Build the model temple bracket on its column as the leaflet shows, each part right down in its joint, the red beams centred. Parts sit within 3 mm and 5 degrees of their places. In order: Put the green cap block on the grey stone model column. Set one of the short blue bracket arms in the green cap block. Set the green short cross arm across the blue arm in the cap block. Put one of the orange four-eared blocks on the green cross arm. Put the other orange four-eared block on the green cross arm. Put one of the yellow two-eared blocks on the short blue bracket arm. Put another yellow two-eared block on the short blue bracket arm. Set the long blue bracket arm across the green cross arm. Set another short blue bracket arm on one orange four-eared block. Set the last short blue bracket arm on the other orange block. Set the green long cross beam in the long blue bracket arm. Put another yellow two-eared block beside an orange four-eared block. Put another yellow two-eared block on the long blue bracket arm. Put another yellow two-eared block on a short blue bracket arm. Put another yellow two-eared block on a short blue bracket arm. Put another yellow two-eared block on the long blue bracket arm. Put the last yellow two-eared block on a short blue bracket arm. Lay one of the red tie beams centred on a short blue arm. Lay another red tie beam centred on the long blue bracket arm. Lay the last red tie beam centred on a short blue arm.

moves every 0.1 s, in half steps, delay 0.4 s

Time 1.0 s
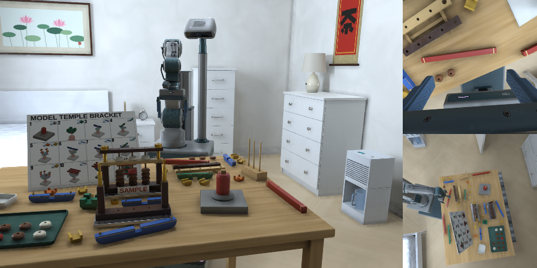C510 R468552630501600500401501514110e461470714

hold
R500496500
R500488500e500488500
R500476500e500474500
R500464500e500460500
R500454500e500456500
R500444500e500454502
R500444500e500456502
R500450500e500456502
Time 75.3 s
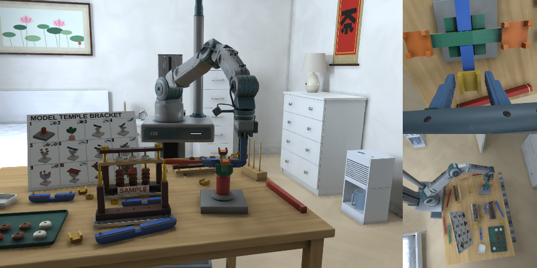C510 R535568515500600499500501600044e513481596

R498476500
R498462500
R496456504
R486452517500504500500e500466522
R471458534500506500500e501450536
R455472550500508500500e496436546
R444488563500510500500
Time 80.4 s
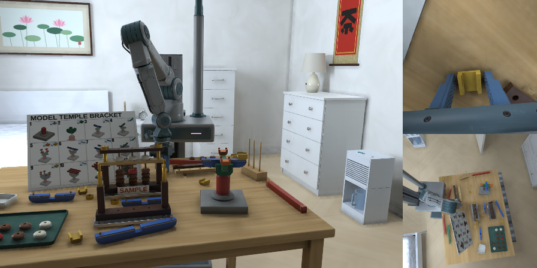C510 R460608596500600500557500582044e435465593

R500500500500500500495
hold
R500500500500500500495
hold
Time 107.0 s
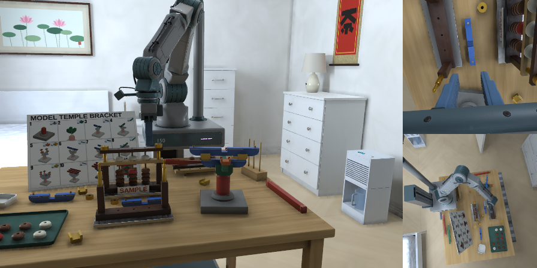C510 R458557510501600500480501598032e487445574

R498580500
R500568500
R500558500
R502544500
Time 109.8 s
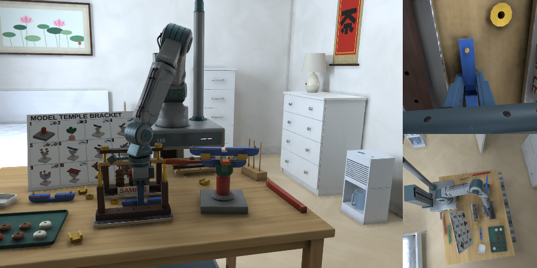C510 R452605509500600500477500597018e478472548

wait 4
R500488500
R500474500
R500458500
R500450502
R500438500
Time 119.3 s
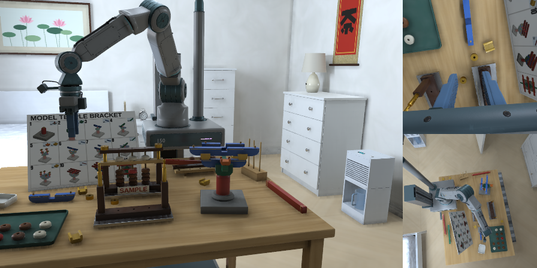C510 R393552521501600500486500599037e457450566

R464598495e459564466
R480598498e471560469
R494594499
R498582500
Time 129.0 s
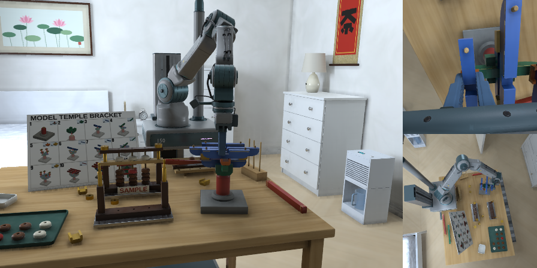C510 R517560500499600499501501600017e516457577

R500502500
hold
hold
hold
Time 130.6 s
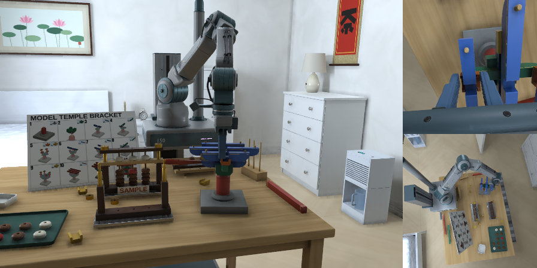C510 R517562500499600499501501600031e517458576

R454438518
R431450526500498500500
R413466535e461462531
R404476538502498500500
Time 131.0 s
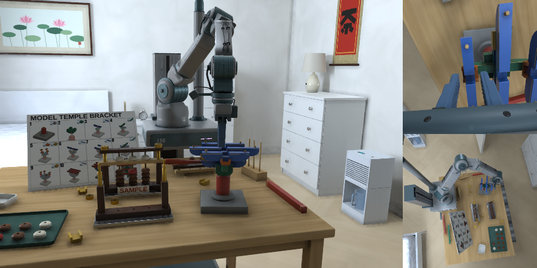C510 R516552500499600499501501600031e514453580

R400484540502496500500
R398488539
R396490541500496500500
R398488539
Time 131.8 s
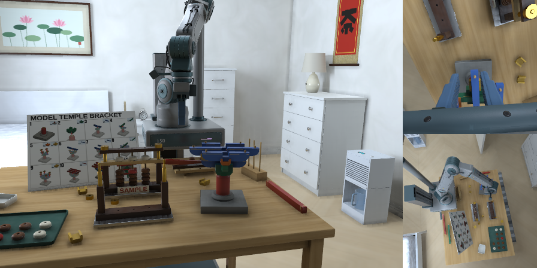C510 R483539514500600499497501600031e497438591

R398490541502496500500
R398490541502496500500
R398490541500496500500
R398488545500496500500
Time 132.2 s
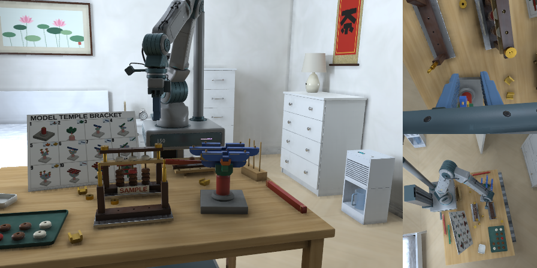C510 R462536522500600499494501600031e487433595

R401490552500496500500
R405490554500496502504
R407492558502496502500
R410492562502496500500
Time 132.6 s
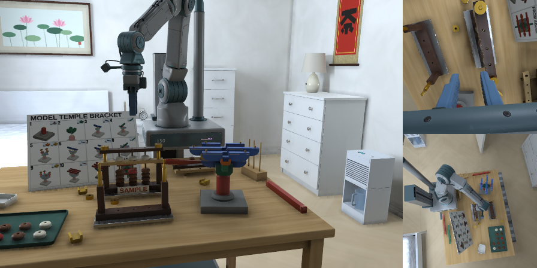C510 R439534532500600499491501600031e476431598

R412494567500496500497
R414496571500496500500
R417496575500496500500
R421496575502496500500e478500500
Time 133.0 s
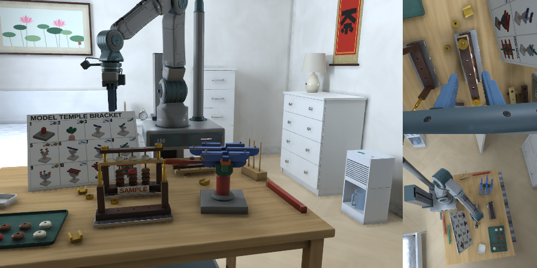C510 R422532542500600499488501599035e471430601

R425496580502496502500e480500502
R429496582500496502500e478500504
R430496586500496500500
R430496588
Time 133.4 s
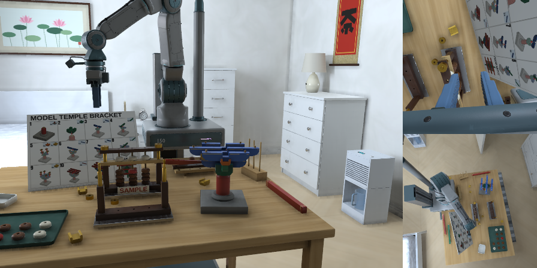C510 R404531556501600499485501599032e465429603

R430500586502498500500
R432500586502496500504
R432498586
R432500586500498500500
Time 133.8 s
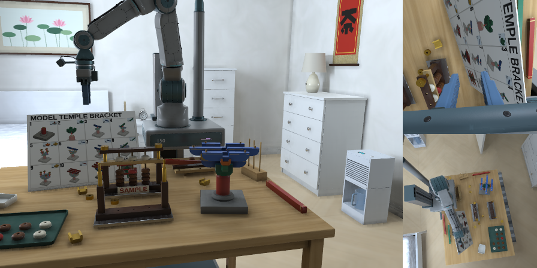C510 R390530573500600499483501598032e460429603

R434504587500498502500
R434514585
R439536575500498500500
R451562560
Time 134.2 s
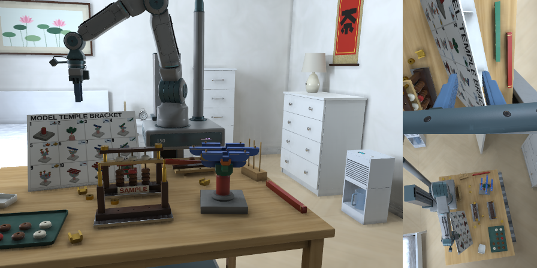C510 R376530591501600500480501598036e452431601

R467588537502498500503
R484602521
R497606508500500502494
R500602502
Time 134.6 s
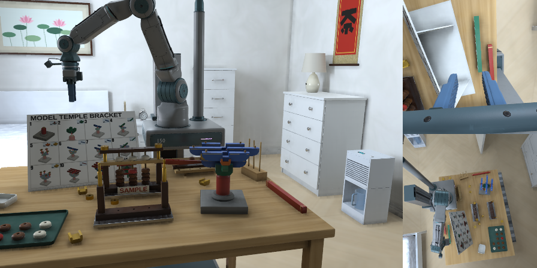C510 R363533608501600499479501598036e439435599

R502594500e452540478
R500584498e456540480
R500574498e461534489
R502562500
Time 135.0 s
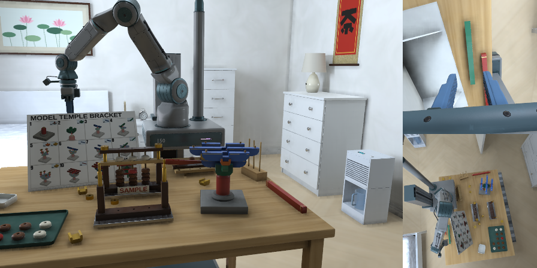C510 R358553614501600500478501598035e425443594

R502550500
R500538498
R500522500
hold
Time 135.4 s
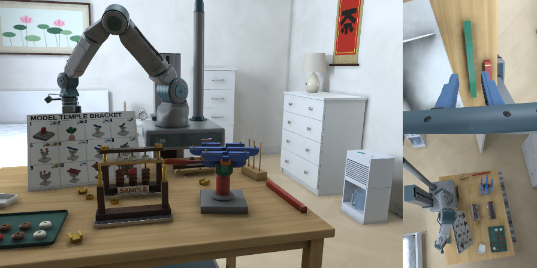C510 R358571614501600499478501598033e416451591

hold
hold
R500508500
R500520500
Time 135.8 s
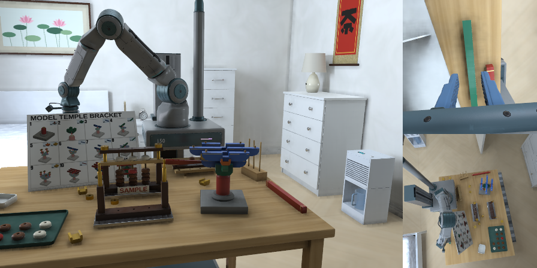C510 R358579614501600499478501598033e411455591

R498530500
R498536500
R498542500
R500548500502500502500
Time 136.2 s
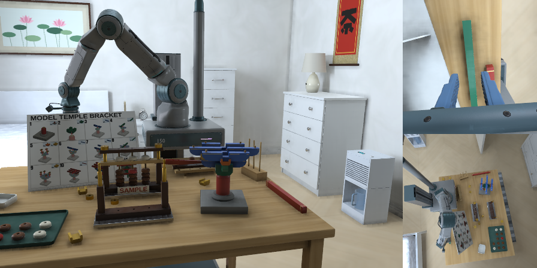C510 R358580614500600499478501598033e411455591

R500554500
R500556500
R500552500
R500544500
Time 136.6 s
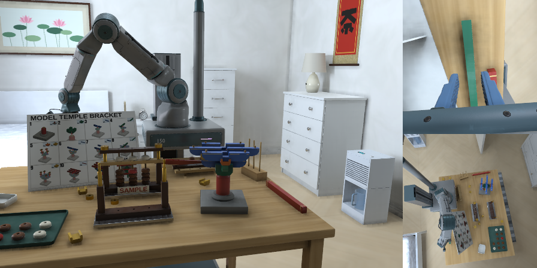C510 R358587614501600499478501598033e406459591

R500536500
R500532500
R500526500
R500518500
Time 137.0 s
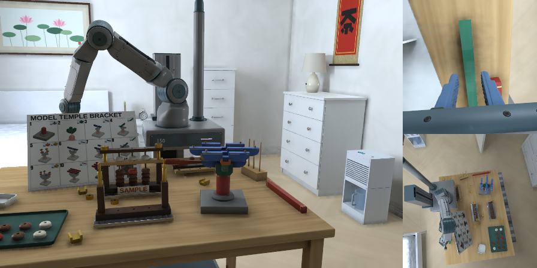C510 R358598614500600500478500598033e400465591

R500510500
hold
R500500500
hold
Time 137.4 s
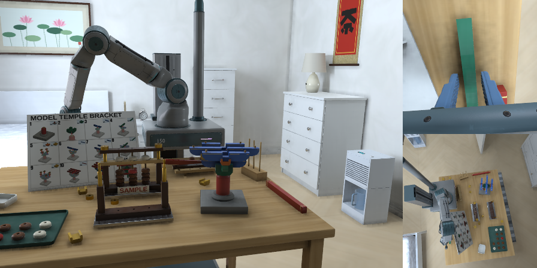C510 R358605614500600500478500598033e396470592

R500500500500500500492
R500500500
R500500500500500500492
hold
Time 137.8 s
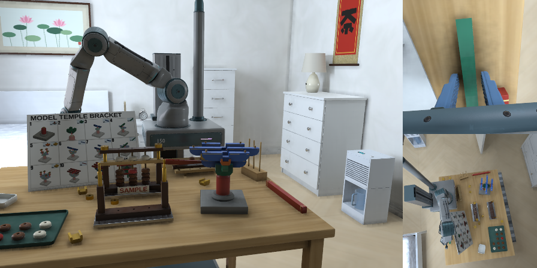C510 R358606614500600500478500598033e395471593

R500500500498500500492
hold
R500500500500500500500
hold
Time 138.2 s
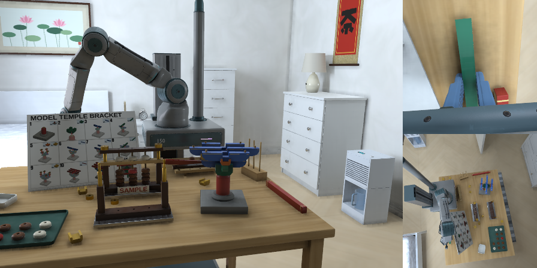C510 R358606614500600500478500598018e395471593

hold
hold
R500486500
R500472500
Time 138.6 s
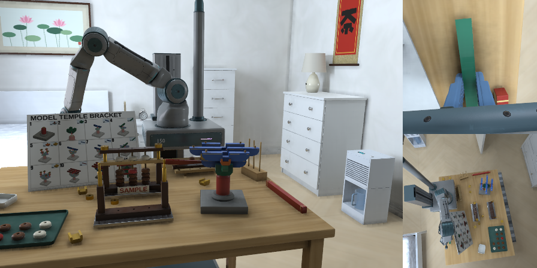C510 R358606614500600500478500598017e395471593

R500456502
R500446502
R500434500e539462485
R500422500e545456486
R500410498e553450491
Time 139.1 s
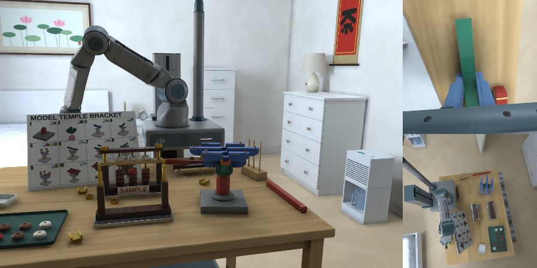C510 R358604614500600500478500598017e397469593

R500400500e558446497
R502394500e562446499
R502390500
R500390498
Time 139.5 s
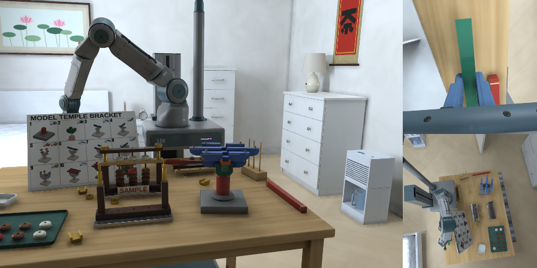C510 R358591614500600500478500598017e404461591

R498388500
R498388500
R500390500
R505392492
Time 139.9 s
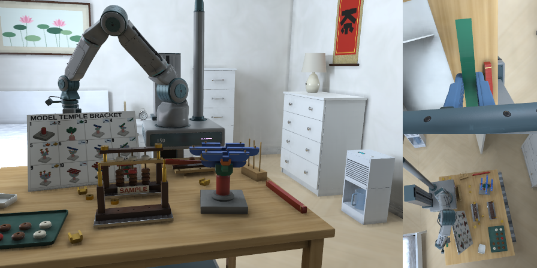C510 R358569614499600500478500598017e417449591

R512396483
R530418458
R550448434500496500500
R563476417500492500500e567478512
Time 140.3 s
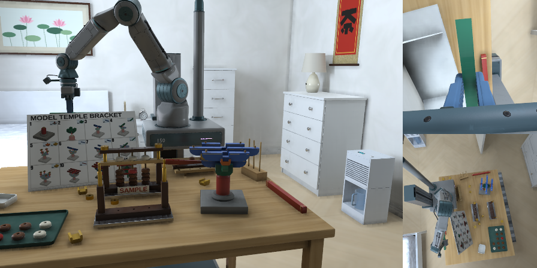C510 R358546614499600500478500598017e429440595

R568492412500486498500
R568500412500482498500
R568500412500480498500
R568500412500480500500
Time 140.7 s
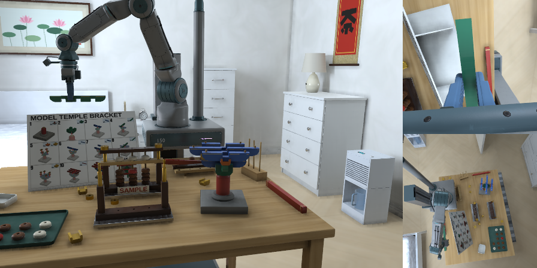C510 R364530606499600500478500597017e443433600

R568500410500478500500
R568500408498476500500
R570500408498474498500
R570500412500474498500
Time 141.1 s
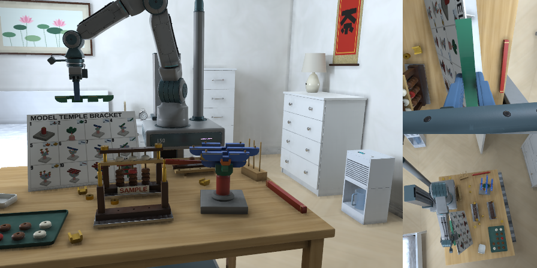C510 R377529588500600500467500594017e454430603

R570500414500472498500
R575502418500470500500
R581504425498470500500
R584504429498470500500
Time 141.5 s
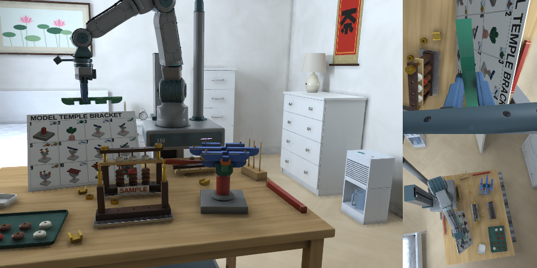C510 R391529570500600500452500587017e459428605

R588504433500470498500
R592506438500470498500
R597508444500470500500
R601510451500470500500
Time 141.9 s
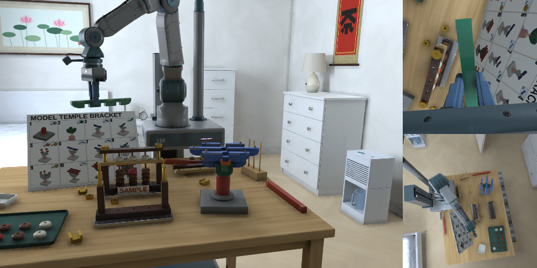C510 R408529551500600500433500574017e464428604

R602510455500468498500
R604512459498470498500
R605510465498470500500
R607510469500470500500
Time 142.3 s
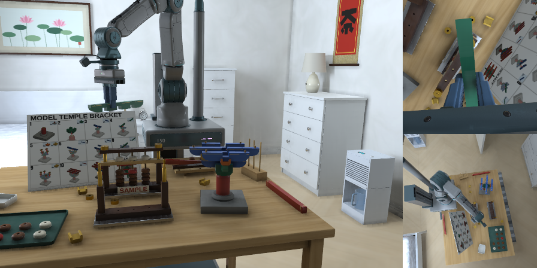C510 R425530540500600500420500560017e468429603

R607510471500472498500e533506489
R607510469500474498500
R607508469500474500500
R607510469500476500500
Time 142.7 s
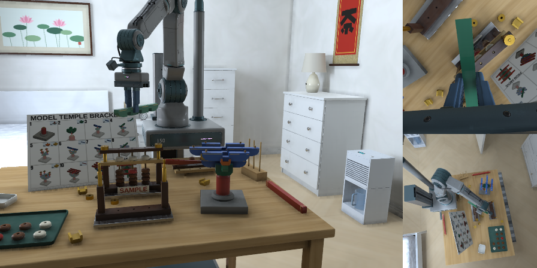C510 R446533531500600500409500542017e472429602

R607512469500476498500
R607512469500478498500
R605510469500480500500
R607512467500482500500
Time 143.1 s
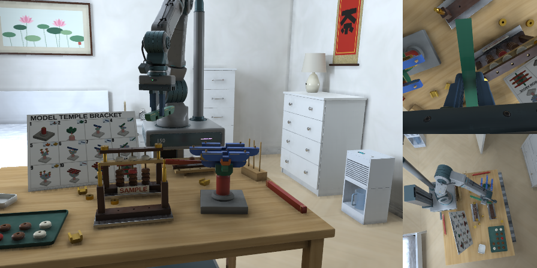C510 R467535525500600500403500523017e479431599

R605514467500484500500
R601520469
R595524472498496498500
R578534477
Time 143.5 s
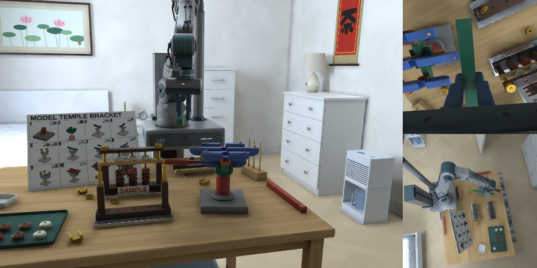C510 R489537519500600500400500508017e487434594

R564540481
R539546487500500500500
R523546492
R508540497
